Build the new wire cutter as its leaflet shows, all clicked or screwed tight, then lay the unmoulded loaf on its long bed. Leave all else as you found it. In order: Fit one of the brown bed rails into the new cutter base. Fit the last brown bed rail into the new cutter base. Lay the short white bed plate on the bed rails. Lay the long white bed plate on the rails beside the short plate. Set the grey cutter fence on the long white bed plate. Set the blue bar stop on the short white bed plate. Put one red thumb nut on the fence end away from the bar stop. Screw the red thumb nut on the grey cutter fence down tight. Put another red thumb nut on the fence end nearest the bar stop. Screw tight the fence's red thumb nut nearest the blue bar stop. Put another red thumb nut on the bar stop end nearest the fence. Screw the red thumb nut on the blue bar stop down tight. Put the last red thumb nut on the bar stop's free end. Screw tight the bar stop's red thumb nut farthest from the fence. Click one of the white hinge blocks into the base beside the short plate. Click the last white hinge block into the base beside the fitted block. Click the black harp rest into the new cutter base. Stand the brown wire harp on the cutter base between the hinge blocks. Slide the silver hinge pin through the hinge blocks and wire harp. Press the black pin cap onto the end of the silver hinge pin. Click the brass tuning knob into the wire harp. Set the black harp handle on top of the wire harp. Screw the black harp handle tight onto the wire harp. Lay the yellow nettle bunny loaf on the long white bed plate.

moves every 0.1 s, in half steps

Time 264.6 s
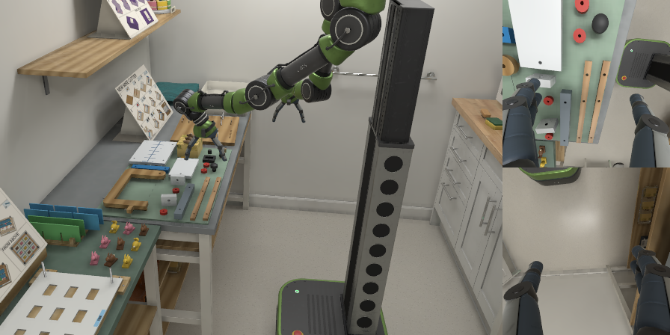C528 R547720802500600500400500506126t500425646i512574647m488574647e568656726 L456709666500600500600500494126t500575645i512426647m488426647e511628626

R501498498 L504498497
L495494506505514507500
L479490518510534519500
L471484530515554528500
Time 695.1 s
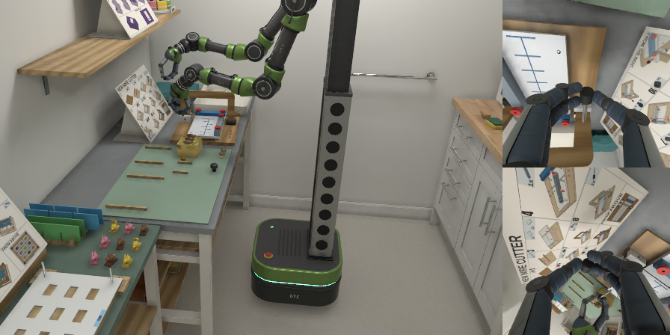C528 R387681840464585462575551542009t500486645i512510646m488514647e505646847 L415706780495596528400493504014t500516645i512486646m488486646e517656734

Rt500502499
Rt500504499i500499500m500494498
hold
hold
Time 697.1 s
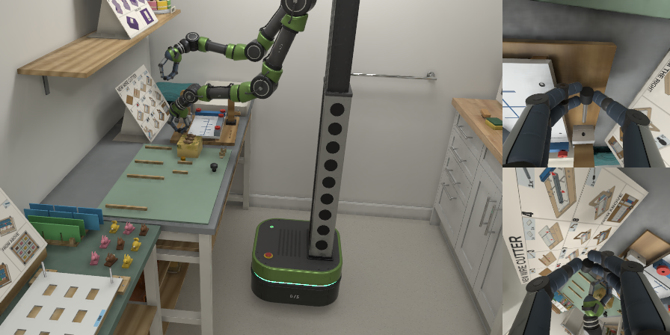C528 R387681841464585462576551542009t500486646i512511646m488514647e505646847 L413728778495595530401493508014t500516645i512486646m488486646e514655734

hold
L501500523
Rt500501500 L503500547502498501500
Rm500496499 L502498566
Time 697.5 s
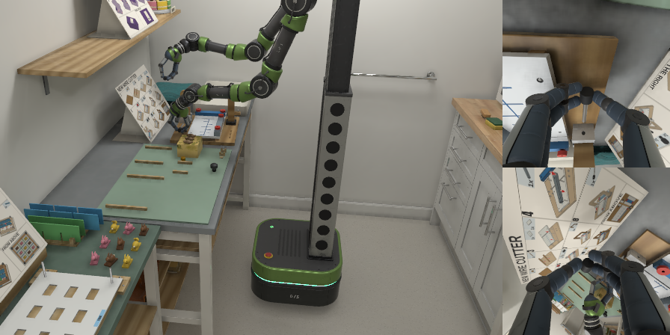C528 R387681841464585462576551542010t500486646i512512646m488514647e505646847 L413728781495595530401493507014t500516645i512486646m488486646e513655735

L504500570502498501500
Rt500502499m500497499 L504498563502498501500
L505498552
L503498538
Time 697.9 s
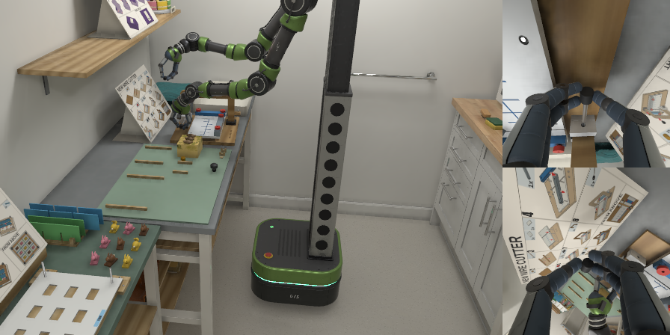C528 R387681841464585462576551542010t500486646i512512646m488514647e505646847 L414728792495595531400492506014t500516645i512486646m488486646e511653739

L503498524
L502498517
L502498513
hold
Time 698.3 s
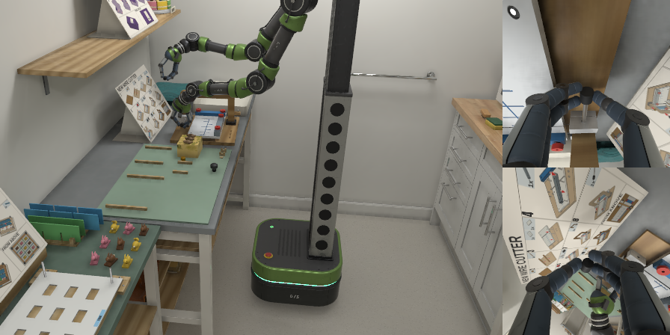C528 R387681841464585462576551542010t500486646i512512646m488514647e505646847 L414728796494595531400492506014t500516645i512486646m488486646e510653741

L503498504
hold
hold
hold
L502498510
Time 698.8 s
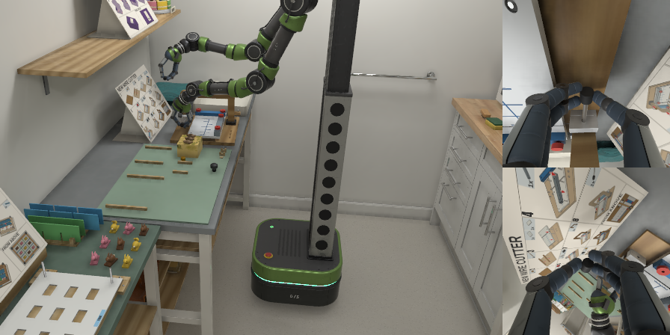C528 R387681841464585462576551542010t500486646i512512646m488514647e505646847 L414728796495595531400492506014t500516645i512486646m488486646e510652741

L503498520
L502498522
L502498519
L502498514
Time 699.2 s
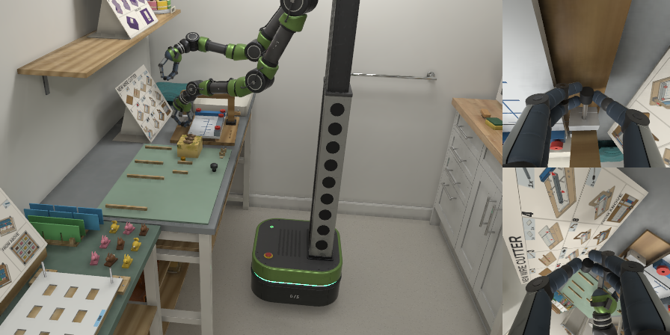C528 R387681841464585462576551542010t500486646i512512646m488514647e505646847 L414728799495595531400492506014t500516645i512486646m488486646e509652743

L502498513
hold
hold
hold
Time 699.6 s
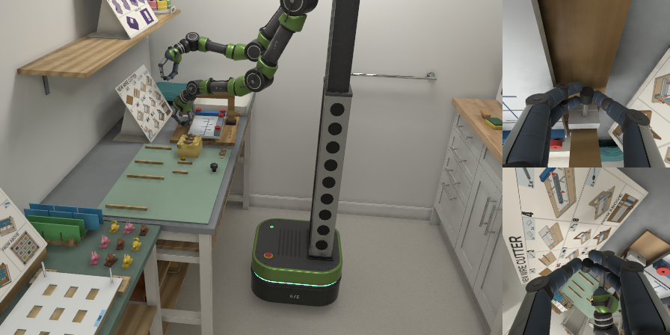C528 R387681841464585462576551542010t500486646i512512646m488514647e505646847 L414728801495595531400492506014t500516645i512486646m488486646e508651744

hold
L503498508
L503498515
L502498517
L502498514
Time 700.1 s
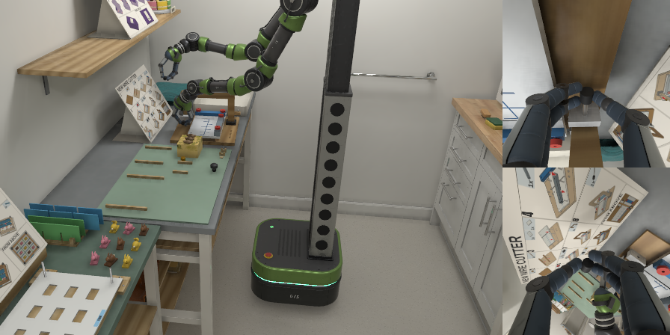C528 R387681841464585462576551542010t500486646i512512646m488514647e505646847 L414728803495595531400492506014t500516645i512486646m488486646e508651745

L501498512
L502496510
hold
L503498504
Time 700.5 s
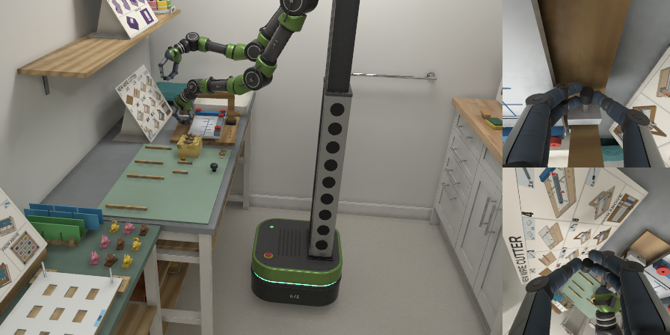C528 R387681841464585462576551542010t500486646i512512646m488514647e505646847 L414728805495595531400492506014t500516645i512486646m488486646e507650746

hold
hold
hold
R528504499496502487500 L503498504
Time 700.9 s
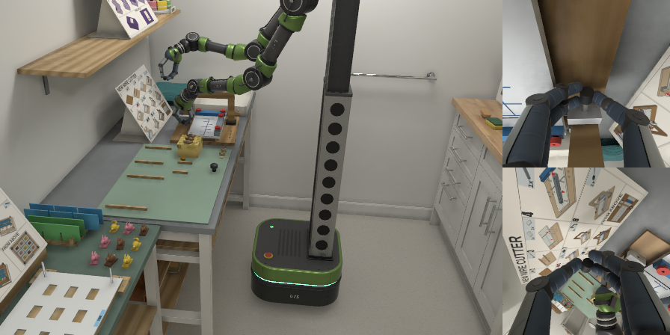C528 R388682841464585462576550542010t500486646i512512646m488514647e505646847 L414728806495595531400492506014t500516645i512486646m488486646e507650746

R555512499493504474500 L502498510
R577528499490504463500 L503498515
R584542499487504460500 L503498515t500489496i500510497m500509497
R584564499487506460500 L503500515t500496499i500503499m500503499
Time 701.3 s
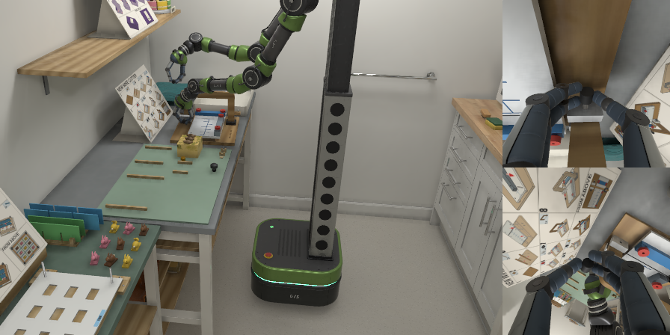C528 R400687841481588457585537537010t500486646i512512647m488514647e508648847 L415728808495595531400492506014t500517645i512485646m488486646e506650747

R580584499489506460500 L502500513t500501500i500499500m500499500
R568602499491504466500 Lt500502500i500498500m500498500
R557612498492502471500 L502500501t500503500i500497500m500497500
R543618500493502478500 L500500482t500504500i500496500m500496500
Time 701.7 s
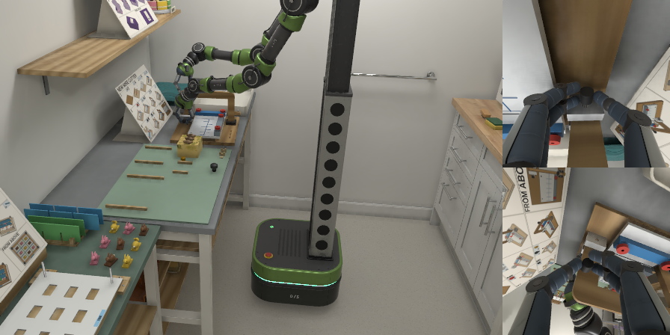C528 R411704840497587452592521533010t500486646i512512647m488514647e512649847 L415729809495595531400492506020t500520645i512483647m488483646e505649748

R532618499495502484500 L500500462t500506500i500494500m500494500
R522604498498502490500 L495498448t500504500
R515588497 L491498448
R510564498501500498500 L478498464
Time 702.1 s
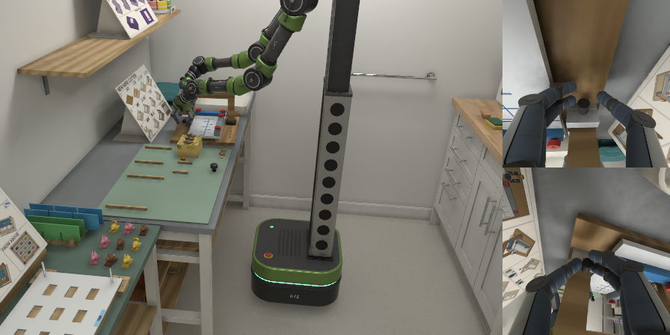C528 R415722840502587450593517532010t500486646i512512647m488514647e509648849 L413729802495595531400492506029t500524645i512478647m488478646e507650745

R505546498 L466498482m500499500
R504536500 L469498504
R503530499 L483498516
R503520499 L494498520
